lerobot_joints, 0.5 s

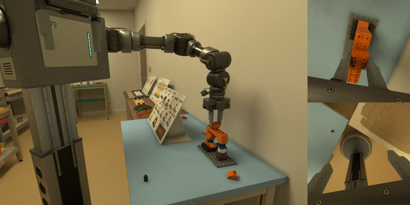R joints 142 21 -109 131 -58 37 -158, 364 -133 486, 0 0 -100, 0 -100 0, 110. L joints 87 39 -112 74 -67 5 -100, 579 386 156, -1 0 -100, 72 70 -1, 31. Torso joints 924. Camera 739 -378 439, -53 81 -23, 84 54 -3
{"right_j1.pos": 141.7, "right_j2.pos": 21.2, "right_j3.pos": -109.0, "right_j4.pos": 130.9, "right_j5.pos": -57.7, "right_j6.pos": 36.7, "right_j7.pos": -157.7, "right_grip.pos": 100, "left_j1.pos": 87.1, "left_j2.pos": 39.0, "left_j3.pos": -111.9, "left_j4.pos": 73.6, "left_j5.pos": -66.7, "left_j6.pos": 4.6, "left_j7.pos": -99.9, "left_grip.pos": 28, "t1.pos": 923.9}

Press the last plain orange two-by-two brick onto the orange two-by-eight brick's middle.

{"right_j1.pos": 141.5, "right_j2.pos": 20.9, "right_j3.pos": -109.1, "right_j4.pos": 130.4, "right_j5.pos": -57.7, "right_j6.pos": 36.7, "right_j7.pos": -158.0, "right_grip.pos": 100, "left_j1.pos": 85.7, "left_j2.pos": 38.3, "left_j3.pos": -112.1, "left_j4.pos": 71.8, "left_j5.pos": -65.5, "left_j6.pos": 4.5, "left_j7.pos": -100.7, "left_grip.pos": 18, "t1.pos": 923.8}
